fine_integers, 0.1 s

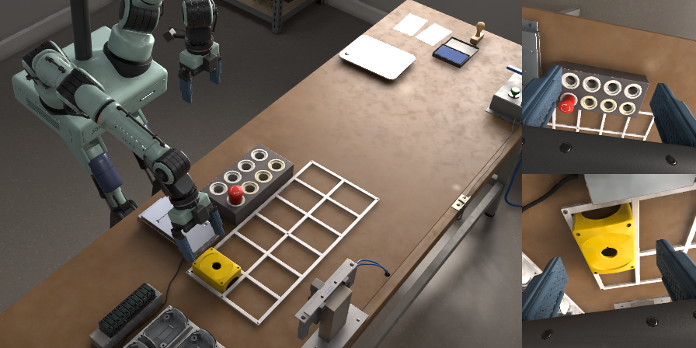R 609 -267 847, 40 0 -92, 0 100 0, 94. L 364 -4 1038, 0 0 -100, 0 100 0, 94. Camera 1344 -993 2140, -43 55 -71, 77 64 2
60920,-26697,84651,-8,27305,22,9400,36368,-355,103803,6,31412,2,9400

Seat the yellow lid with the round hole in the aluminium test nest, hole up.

61252,-26731,83995,-23,27206,-43,9400,36345,-348,103810,5,31415,0,9400
